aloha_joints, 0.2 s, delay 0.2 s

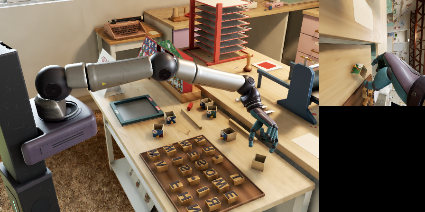R joints 30 87 11 24 115 -74 -128, 587 -457 77, -58 -18 -79, 31 -95 0, 38, tips 15 11 125, 15 84 126, 6 44 74, -10 40 66, -21 39 60. Torso joints 753. Base. Camera -316 -928 788, 58 65 -49, 74 -67 -3
[0.523, 1.523, 0.196, 0.416, 2.003, -1.295, -2.238, 0.40, 0.015, 0.011, 0.125, 0.015, 0.084, 0.126, 0.006, 0.044, 0.074, -0.010, 0.040, 0.066, -0.021, 0.039, 0.060, 0.753, 0.000, 0.000, 0.000]

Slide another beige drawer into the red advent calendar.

[0.520, 1.574, 0.196, 0.353, 1.996, -1.289, -2.258, 0.40, 0.015, 0.011, 0.125, 0.015, 0.084, 0.126, 0.006, 0.044, 0.075, -0.010, 0.040, 0.066, -0.021, 0.039, 0.059, 0.753, 0.000, 0.000, 0.000]
